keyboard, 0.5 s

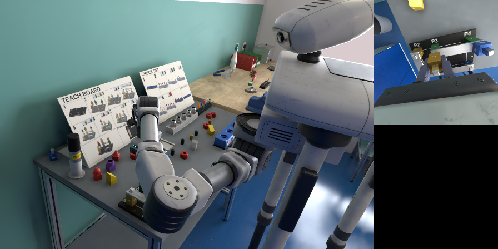R -78 563 733, 0 100 0, 49 0 87, 28. Base. Camera 1579, 6 47 88, 99 -12 0

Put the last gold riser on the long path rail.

> d3 f18 s2 e1 x27
